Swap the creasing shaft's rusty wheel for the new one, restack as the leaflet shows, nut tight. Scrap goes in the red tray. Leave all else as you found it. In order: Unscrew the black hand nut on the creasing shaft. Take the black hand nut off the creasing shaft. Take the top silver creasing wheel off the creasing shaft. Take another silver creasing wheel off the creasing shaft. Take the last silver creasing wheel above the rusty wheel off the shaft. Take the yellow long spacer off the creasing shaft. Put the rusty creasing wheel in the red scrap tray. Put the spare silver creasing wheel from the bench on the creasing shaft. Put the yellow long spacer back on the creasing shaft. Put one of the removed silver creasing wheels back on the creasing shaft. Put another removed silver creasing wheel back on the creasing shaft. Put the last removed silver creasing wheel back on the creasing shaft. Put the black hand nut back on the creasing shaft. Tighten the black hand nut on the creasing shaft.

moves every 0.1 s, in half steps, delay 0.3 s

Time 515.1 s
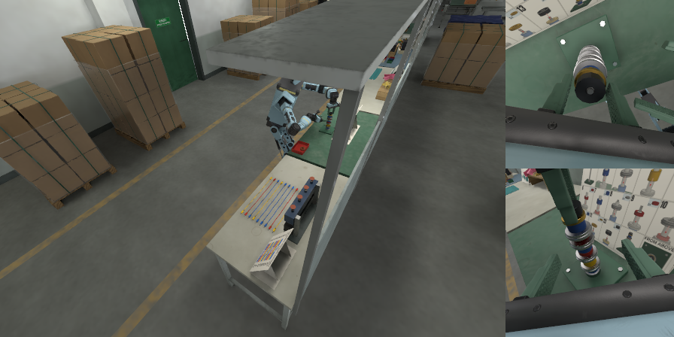C544 R676816763589532532534500406088e580792684 L695811775500600500414500450049e685772850

L500500500500390500500e500504500
L501500498500392500500e499506497
L500500500500392500500e499508497
L500500500499392502500e498508499
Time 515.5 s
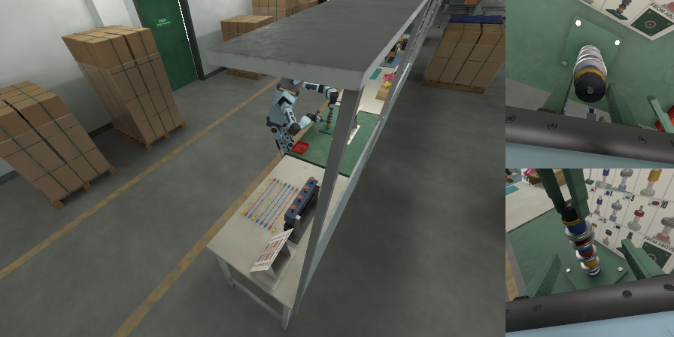C544 R676816763589532532534500406088e580792684 L695811775500600500477500403049e686770850

L500500500499392502500e501492503
L500500500500392500500e501486503
L500500500500392500500e500496500
L501500498500392500500e499506497
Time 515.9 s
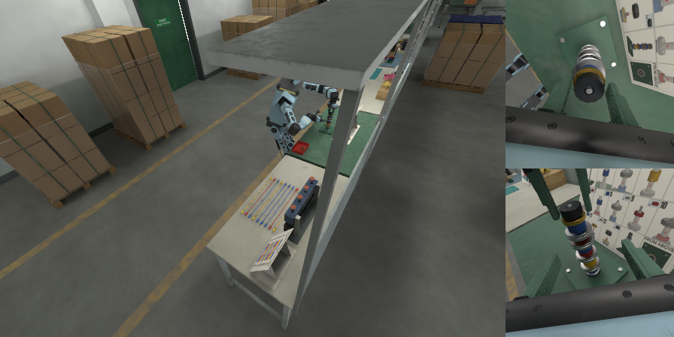C544 R676815763589532532534500406088e580792684 L695811775500600500554500416049e686771850

L501502498500422500500e501506498
L500500500500466500500e500502500
hold
hold
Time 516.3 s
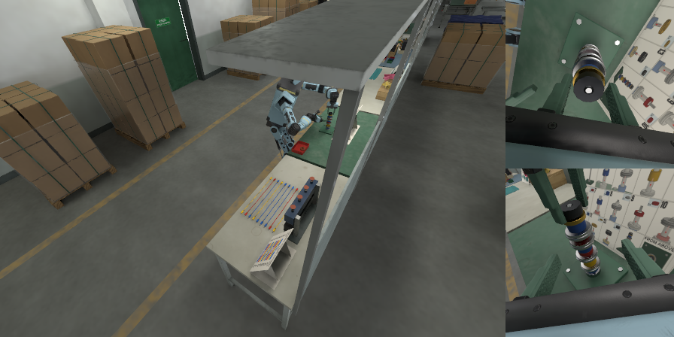C544 R676816763589532532534500406088e580792684 L695811775500600500596500472049e686771850

hold
hold
L500496500
L500494500500500500493
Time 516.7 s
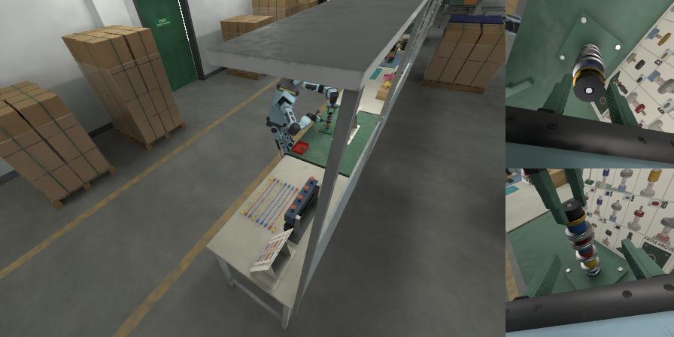C544 R676816763589532532534500406088e580792684 L695811775500600500597500475049e686771850

hold
hold
L500500500500500500493
hold
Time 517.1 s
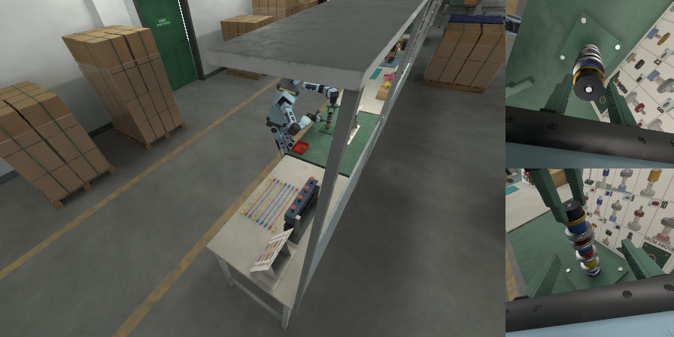C544 R676815763589532532534500406088e580792684 L695810775500600500597500475042e686770850

L502500501500500500493
hold
hold
L502500501500500500504
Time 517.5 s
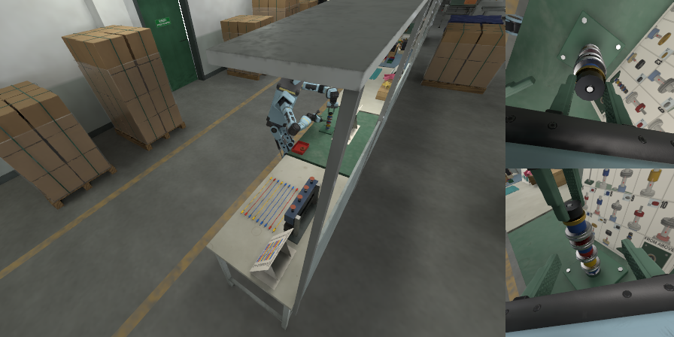C544 R676815763589532532534500406088e580792684 L694810775500600500597500475038e686770850

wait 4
L502500501501514498500
L502502501501536498500
L502504501500552500500
L502504501500558500500
L502504501499560497500
L503504499498560499500
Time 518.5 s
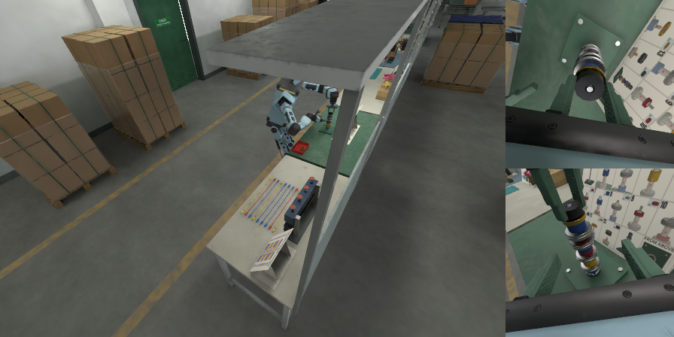C544 R676815763589532532534500406088e580792684 L694810775500600500589500454038e686770850

L503504499500558500500
L503504499500558500500
L504502499498560499500
L504504499498560499500
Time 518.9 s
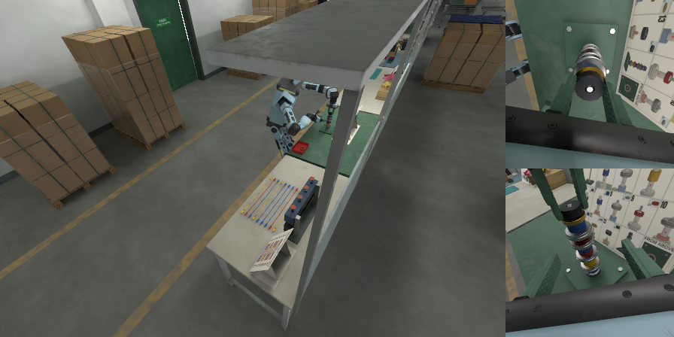C544 R676815763589532532534500406088e580792684 L694810775500600500561500421038e686770850

L504504499501558498500
L503504499499558497500
L503502499498560499500
L503504499500560500500
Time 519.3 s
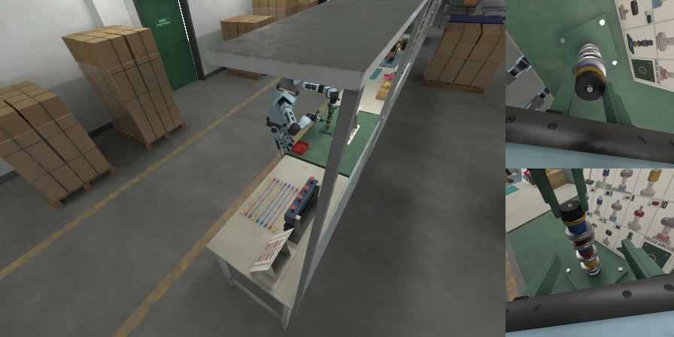C544 R676815763589532532534500406088e580792684 L694810775500600500522500402038e686770850

L503504499498558499500
L503504499498558499500
L503502499500560500500
L503504499498560499500
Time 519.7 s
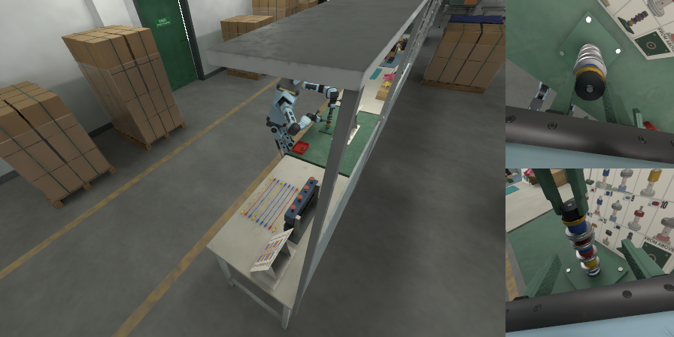C544 R676815763589532532534500406088e580792684 L694810775500600500479500402038e686769850

L503504499498558499500
L503504499500558500500
L503502499498560499500
L503502499498560499500
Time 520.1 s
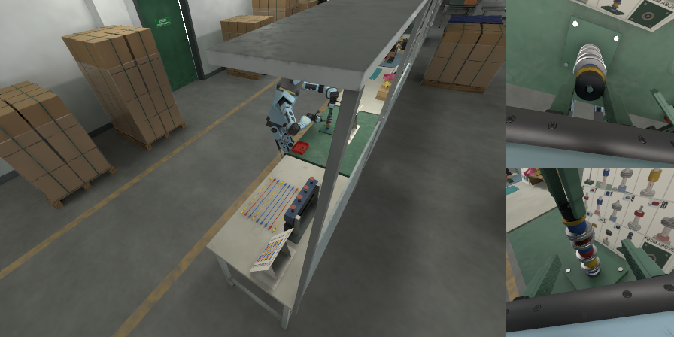C544 R676815763589532532534500406088e580792684 L694810775500600500440500420038e686769850

L503504499500560500500
L503504499498558499500
L503502499498558499500
L503502499500560500500
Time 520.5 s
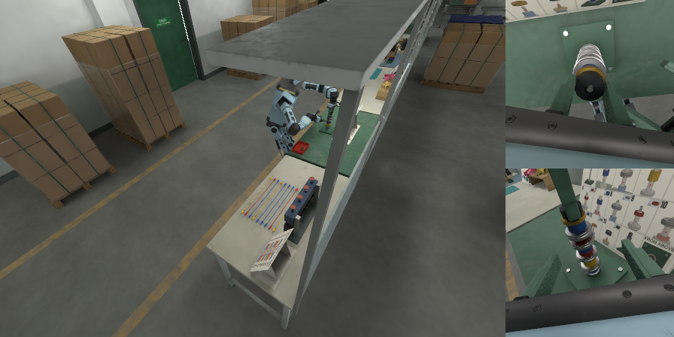C544 R676815763589532532534500406088e580792684 L695810775500600500411500454038e686769850

L503504499500560500500
L503504499500558500500
L503502499500558500500
L503502499500560500500
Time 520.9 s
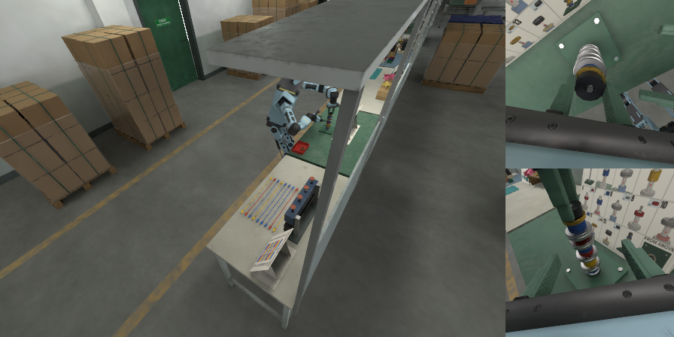C544 R676815763589532532534500406088e580792684 L695810775500600500400500495038e686769851

L503504499500560500500
L503504499498560499500
L503504499498558499500
L503502499500558500500
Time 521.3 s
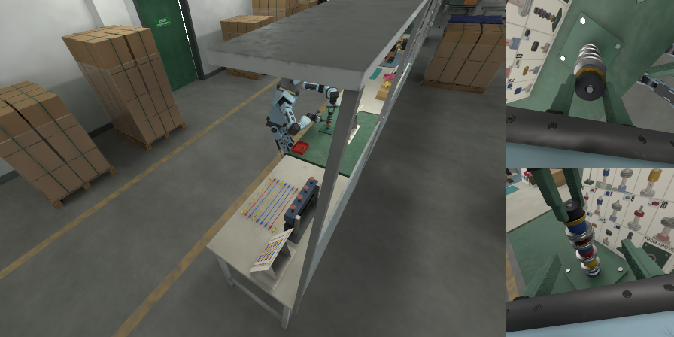C544 R676815763589532532534500406088e580792684 L695810775500600500408500538038e686768851

L501504498500560500500
L501504498500560500500
L501502498500560500500
L501502498498560499500
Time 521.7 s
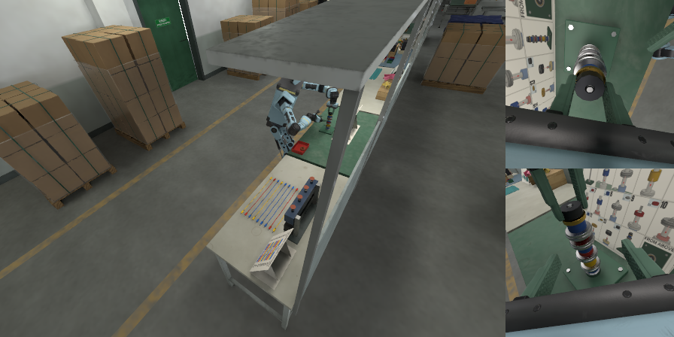C544 R676815763589532532534500406088e580792684 L695810775500600500432500574038e686768851

L501504498498560499500
L501504498500560500500
L500500500500500500500
hold
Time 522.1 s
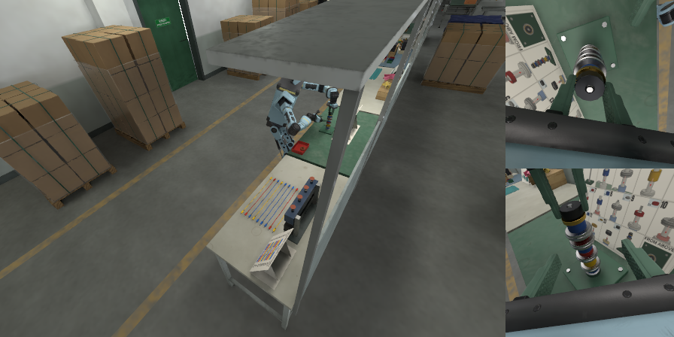C544 R676815763589532532534500406088e580792684 L695810775500600500469500595038e686768851

L500500500
hold
hold
L500500500500498500490
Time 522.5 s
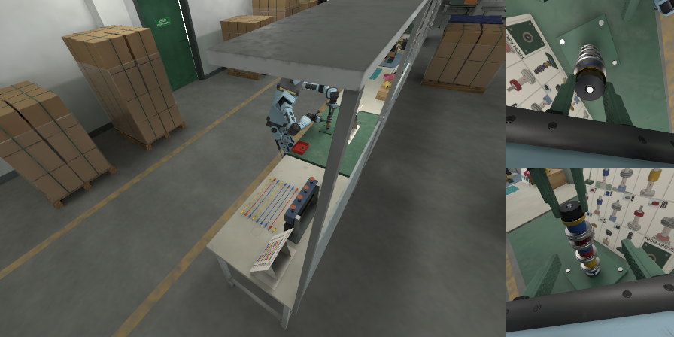C544 R676815763589532532534500406088e580792684 L695810775500600500470500595038e686768851

hold
hold
hold
hold
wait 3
